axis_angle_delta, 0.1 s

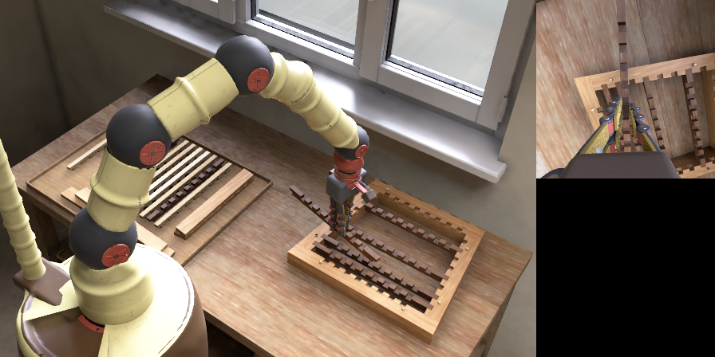R 594 -219 115, 0 1 -100, 96 -26 0, 13. Base. Camera -485 -761 1388, 59 43 -68, 58 -81 0

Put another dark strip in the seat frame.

position: 0.8 -5.0 0.0; rotation: -0.09 0.06 0.99 4.5; gripper: 0.9
base: 0.0 0.0 0.0
